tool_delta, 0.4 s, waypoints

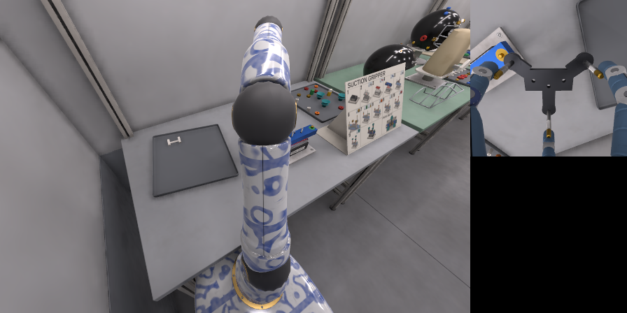R 85 365 547, 0 100 0, -84 0 53, 136, tips 0 -77 148, 66 37 148, -65 38 148. Base. Head -30 47. Camera 554, 0 73 68, 100 0 0

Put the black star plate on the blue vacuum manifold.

R469453496500500472485t500508502i489494503m508495502 B500500500
